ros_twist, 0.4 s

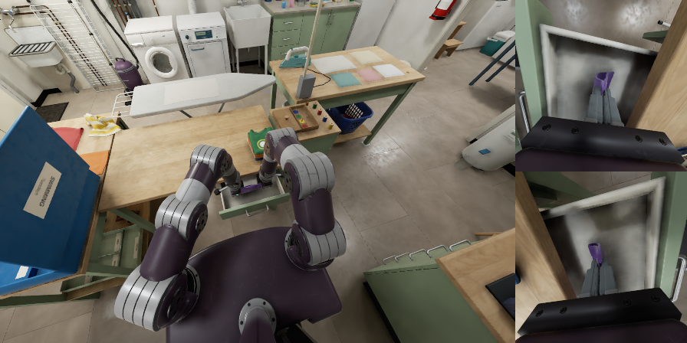R 469 -196 776, 24 0 -97, -97 1 -24, 5. L 470 -33 775, 24 -1 -97, 97 0 24, 5. Base. Camera 11 -22 1638, 53 -16 -83, -29 -96 0

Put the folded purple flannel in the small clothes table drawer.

right_twist: {linear: {x: -0.036, y: 0.002, z: -0.034}, angular: {x: 0.00, y: 0.09, z: 0.00}}
right_gripper: {position: 0.004}
left_twist: {linear: {x: -0.037, y: -0.001, z: -0.032}, angular: {x: 0.01, y: 0.08, z: -0.01}}
left_gripper: {position: 0.004}
cmd_vel: {linear: {x: 0.000, y: 0.000}, angular: {z: 0.000}}
